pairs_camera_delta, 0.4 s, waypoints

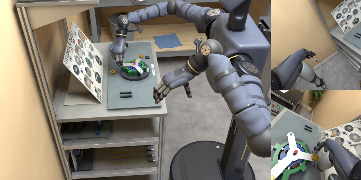R -79 -155 1685, 3 76 64, -31 62 -72, 23, tips 9 26 124, 25 63 124, 12 66 126, -10 43 56, -22 42 51. L 135 20 1083, 2 76 65, 100 -3 1, 96, tips 15 12 123, 21 -106 124, 4 -106 125, -13 -107 122, -28 -104 102. Base. Camera 1053, -2 -76 -65

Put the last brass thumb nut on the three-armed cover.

R: position x=-1 y=+0 z=+0 rotation rx=+0.0 ry=+0.1 rz=+0.1 grip=+11 thumb thumb_x=+5 thumb_y=-5 thumb_z=+0 index index_x=-1 index_y=+8 index_z=+1 middle middle_x=-5 middle_y=+5 middle_z=+0 ring ring_x=+0 ring_y=-2 ring_z=+6 little little_x=+1 little_y=-2 little_z=+5 | L: position x=+0 y=+0 z=+0 | base forward=+0 left=+0 turn_left=+0.0
